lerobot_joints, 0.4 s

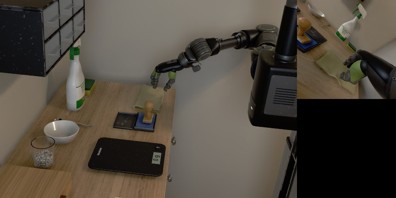R joints 75 105 102 141 -125 -52 53, 430 -238 69, 17 -1 -99, 98 -4 17, 28, tips 16 28 114, 25 70 114, 7 73 114, -11 73 112, -28 73 99. Torso joints 730. Camera 365 1188 713, 7 -89 -44, -99 -11 6
{"j1.pos": 75.1, "j2.pos": 105.4, "j3.pos": 101.7, "j4.pos": 141.4, "j5.pos": -125.5, "j6.pos": -51.5, "j7.pos": 52.6, "grip.pos": 33, "thumb_x.pos": 16.0, "thumb_y.pos": 27.9, "thumb_z.pos": 113.6, "index_x.pos": 24.6, "index_y.pos": 70.3, "index_z.pos": 113.7, "middle_x.pos": 6.5, "middle_y.pos": 73.0, "middle_z.pos": 114.3, "ring_x.pos": -11.3, "ring_y.pos": 73.4, "ring_z.pos": 111.7, "little_x.pos": -27.7, "little_y.pos": 73.3, "little_z.pos": 99.1, "t1.pos": 730.5}

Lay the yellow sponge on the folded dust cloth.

{"j1.pos": 79.3, "j2.pos": 91.9, "j3.pos": 106.2, "j4.pos": 127.8, "j5.pos": -118.8, "j6.pos": -58.5, "j7.pos": 46.4, "grip.pos": 45, "thumb_x.pos": 16.0, "thumb_y.pos": 23.8, "thumb_z.pos": 113.6, "index_x.pos": 24.5, "index_y.pos": 76.3, "index_z.pos": 113.7, "middle_x.pos": 6.5, "middle_y.pos": 76.9, "middle_z.pos": 114.4, "ring_x.pos": -11.3, "ring_y.pos": 77.8, "ring_z.pos": 111.6, "little_x.pos": -27.7, "little_y.pos": 77.8, "little_z.pos": 98.6, "t1.pos": 730.4}
